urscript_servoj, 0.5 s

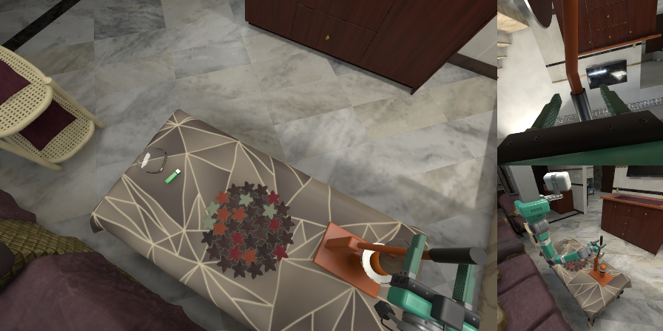R joints 74 -2 -18 123 70 -62 -53, 417 -279 459, 100 0 0, 0 100 0, 73. Torso joints 23. Base. Camera 249 28 883, 31 18 -93, 50 -87 0
servoj([1.2912, -0.0289, -0.3203, 2.1522, 1.2177, -1.0790, -0.9299])
rq_move(87)
set_torso([0.023])
set_base([0.000, 0.000, 0.0000])

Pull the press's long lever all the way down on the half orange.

servoj([1.2783, -0.0217, -0.3295, 2.1410, 1.2051, -1.0564, -0.9251])
